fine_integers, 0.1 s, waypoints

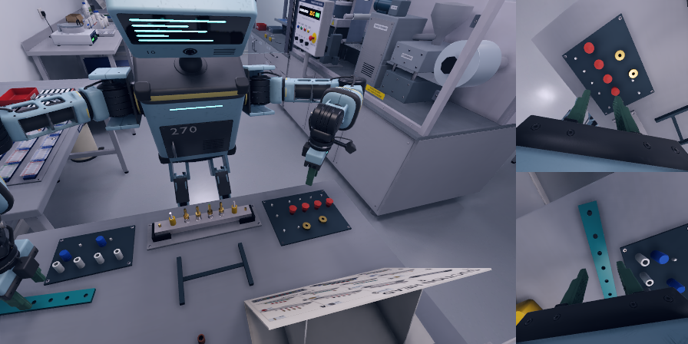R 549 -442 60, 0 -1 -100, -99 14 0, 52. L 433 319 152, -1 0 -100, 71 -70 -1, 42. Base. Camera 947 -57 657, -73 27 -63, 30 95 6
54890,-44245,5982,20604,-23616,57,5248,43251,31930,15200,-28926,-12103,98,4172,0,0,0

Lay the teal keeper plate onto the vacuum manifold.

54882,-44303,3881,20605,-23615,56,5248,43248,31931,15200,-28925,-12104,99,4172,-1,-9,0
